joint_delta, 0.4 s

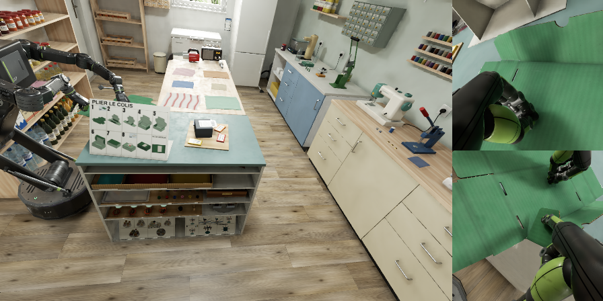R joints 82 29 -96 122 -123 83 -95, 376 -41 917, -25 -4 -97, 95 17 -25, 87, tips 15 -12 123, 20 139 101, 6 40 64, -10 38 59, -21 37 54. L joints 76 18 -90 58 101 -45 -33, 605 25 877, 1 -1 -100, -44 90 -1, 0, tips 13 -46 122, 21 -49 125, 5 -50 125, -13 -51 121, -27 -53 109. Torso joints 444. Base. Camera 1001 -1382 1701, 21 75 -63, 98 -17 12

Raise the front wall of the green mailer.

R500500500498501500499504t500500500i516509487m500500500r500500500l501500500 L494497496493496503497501t506474486i498517492m500508496r500500500l499500500
